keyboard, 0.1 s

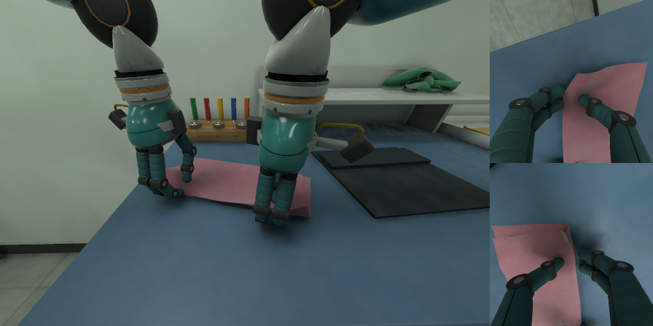R 45 188 182, -1 100 6, -32 5 -95, 21, tips 0 -19 145, 12 18 147, -12 19 147. L -121 188 239, 5 100 4, 32 -6 95, 20, tips 0 20 146, 12 -18 146, -12 -18 146. Base. Head 0 31. Camera 1056, 0 52 85, 100 0 0

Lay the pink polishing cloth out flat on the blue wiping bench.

R> x5 thumb 0 4 0 index 0 -4 0 middle 0 -4 0 L> x5 thumb 0 -5 0 index 0 3 0 middle 0 3 0
